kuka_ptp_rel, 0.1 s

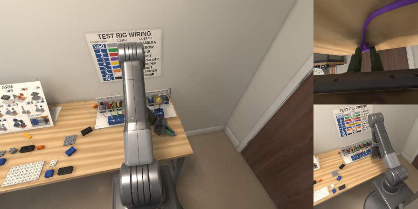R joints 5 65 113 -70 53 -3, 381 -215 19, -32 -72 -61, 92 -40 0, 16. Torso joints 530. Base. Head -12 44. Camera -88 -17 755, 70 -15 -70, -21 -98 0

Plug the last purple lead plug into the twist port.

PTP_REL {A1 -0.08, A2 -0.94, A3 0.25, A4 0.55, A5 0.24, A6 -0.79}
GRIP(0.0)
